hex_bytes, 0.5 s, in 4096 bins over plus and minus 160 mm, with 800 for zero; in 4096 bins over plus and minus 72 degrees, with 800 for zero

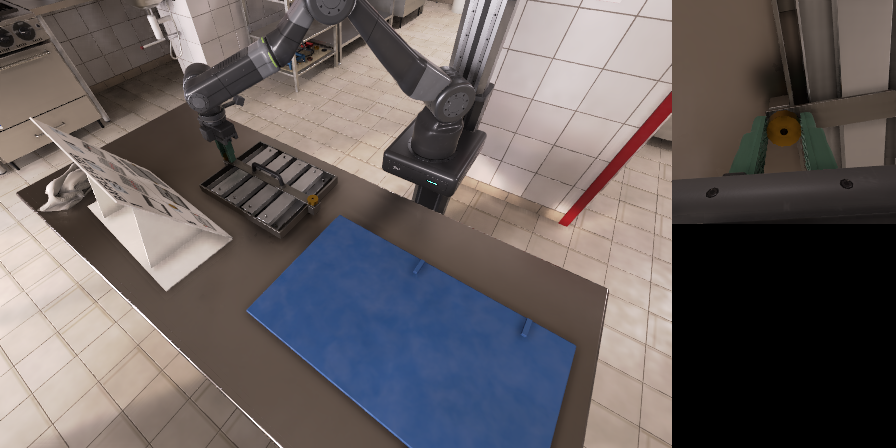R -345 583 751, 0 100 0, 76 0 -65, 28. Base. Camera 1510, -2 78 63, 100 2 0

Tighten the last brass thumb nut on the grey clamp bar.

7FE8058027FF7FFA0C9B4800800800
